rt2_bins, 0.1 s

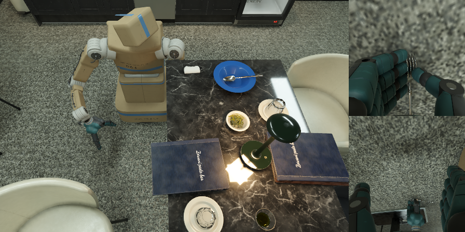R 499 -270 282, 9 29 -95, -97 25 -1, 156, tips 0 -96 181, 43 93 184, 14 93 184, -14 93 184, -43 93 184. L 556 212 29, -1 0 -100, -40 -91 0, 7, tips 0 24 177, 43 -9 182, 14 -9 182, -14 -9 182, -43 -9 182. Camera 1159 179 1630, -51 4 -86, 3 100 2

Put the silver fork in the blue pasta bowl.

0 128 128 128 128 128 128 0 128 128 128 128 128 128 128 128 128 128 128 128 128 128 128 127 127 128 128 128 128 255 128 128 128 128 128 128 128 128 128 128 128 128 128 129 128
